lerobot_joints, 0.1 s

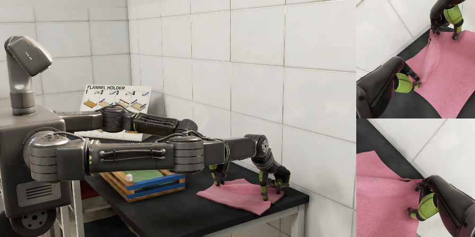R joints 89 26 -100 45 -89 43 -171, 722 -229 17, 2 1 -100, 98 21 3, 33, tips 15 15 124, 15 83 125, 6 43 72, -10 41 64, -21 39 58. L joints 86 5 -92 62 58 -58 60, 641 -56 23, 1 -11 -99, -99 14 -2, 0, tips 14 -37 126, 16 -54 126, 7 -45 63, -10 -43 56, -22 -42 51. Torso joints 305. Base. Camera -138 -1168 549, 47 85 -21, 87 -49 -3
{"right_j1.pos": 88.6, "right_j2.pos": 25.9, "right_j3.pos": -100.0, "right_j4.pos": 44.7, "right_j5.pos": -88.8, "right_j6.pos": 43.3, "right_j7.pos": -170.8, "right_grip.pos": 34, "right_thumb_x.pos": 15.0, "right_thumb_y.pos": 15.5, "right_thumb_z.pos": 123.8, "right_index_x.pos": 14.8, "right_index_y.pos": 82.9, "right_index_z.pos": 124.7, "right_middle_x.pos": 6.0, "right_middle_y.pos": 43.4, "right_middle_z.pos": 72.1, "right_ring_x.pos": -9.9, "right_ring_y.pos": 40.5, "right_ring_z.pos": 63.7, "right_little_x.pos": -21.3, "right_little_y.pos": 38.8, "right_little_z.pos": 58.3, "left_j1.pos": 85.5, "left_j2.pos": 5.3, "left_j3.pos": -92.0, "left_j4.pos": 61.6, "left_j5.pos": 58.3, "left_j6.pos": -57.7, "left_j7.pos": 60.1, "left_grip.pos": 0, "left_thumb_x.pos": 14.5, "left_thumb_y.pos": -36.7, "left_thumb_z.pos": 125.8, "left_index_x.pos": 16.2, "left_index_y.pos": -53.7, "left_index_z.pos": 126.2, "left_middle_x.pos": 6.7, "left_middle_y.pos": -45.1, "left_middle_z.pos": 62.7, "left_ring_x.pos": -10.1, "left_ring_y.pos": -43.2, "left_ring_z.pos": 55.9, "left_little_x.pos": -21.9, "left_little_y.pos": -41.7, "left_little_z.pos": 51.0, "t1.pos": 304.9, "forward.pos": 0.0, "left.pos": 0.0, "turn_left.pos": 0.0}

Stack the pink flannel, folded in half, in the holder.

{"right_j1.pos": 90.2, "right_j2.pos": 27.3, "right_j3.pos": -101.3, "right_j4.pos": 48.1, "right_j5.pos": -91.2, "right_j6.pos": 43.0, "right_j7.pos": -165.9, "right_grip.pos": 47, "right_thumb_x.pos": 15.0, "right_thumb_y.pos": 5.7, "right_thumb_z.pos": 123.6, "right_index_x.pos": 14.8, "right_index_y.pos": 87.5, "right_index_z.pos": 124.3, "right_middle_x.pos": 6.1, "right_middle_y.pos": 43.6, "right_middle_z.pos": 74.1, "right_ring_x.pos": -9.9, "right_ring_y.pos": 40.6, "right_ring_z.pos": 65.6, "right_little_x.pos": -21.1, "right_little_y.pos": 38.8, "right_little_z.pos": 59.1, "left_j1.pos": 85.6, "left_j2.pos": 5.3, "left_j3.pos": -92.0, "left_j4.pos": 61.7, "left_j5.pos": 58.3, "left_j6.pos": -57.7, "left_j7.pos": 60.2, "left_grip.pos": 0, "left_thumb_x.pos": 15.9, "left_thumb_y.pos": -53.9, "left_thumb_z.pos": 120.1, "left_index_x.pos": 18.3, "left_index_y.pos": -38.5, "left_index_z.pos": 120.9, "left_middle_x.pos": 6.7, "left_middle_y.pos": -45.1, "left_middle_z.pos": 62.6, "left_ring_x.pos": -9.8, "left_ring_y.pos": -43.6, "left_ring_z.pos": 55.4, "left_little_x.pos": -21.3, "left_little_y.pos": -40.9, "left_little_z.pos": 51.2, "t1.pos": 304.9, "forward.pos": 0.0, "left.pos": 0.0, "turn_left.pos": 0.0}
